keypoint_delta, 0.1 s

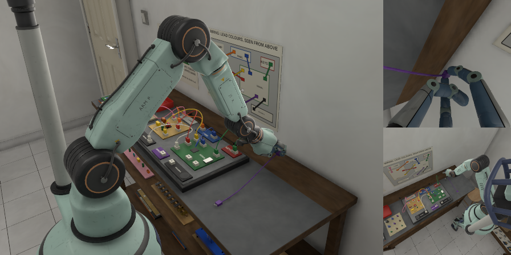R 261 673 971, 59 72 36, 58 -69 42, 21, tips 0 28 102, 13 2 147, -14 2 147. Base. Camera 758, -4 49 87, 100 8 0

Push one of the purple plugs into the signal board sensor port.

R492446498497497506473520505t500500499i486498493m515497493 B500500500
